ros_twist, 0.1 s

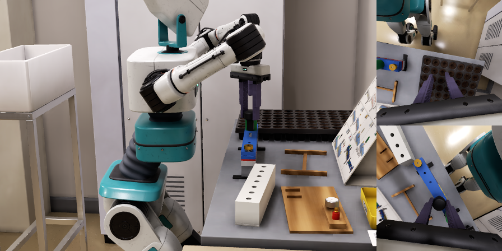R 319 -50 163, 0 0 -100, -73 68 0, 38. L 329 293 172, 0 0 -100, -24 97 0, 38. Base. Camera 252 -1898 615, -7 96 -25, 100 7 -3

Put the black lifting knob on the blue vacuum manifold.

right_twist: {linear: {x: 0.001, y: 0.001, z: -0.030}, angular: {x: -0.04, y: 0.08, z: 0.00}}
right_gripper: {position: 0.000}
left_twist: {linear: {x: 0.000, y: 0.000, z: 0.000}, angular: {x: 0.00, y: 0.00, z: 0.00}}
left_gripper: {position: 0.038}
cmd_vel: {linear: {x: 0.000, y: 0.000}, angular: {z: 0.00}}
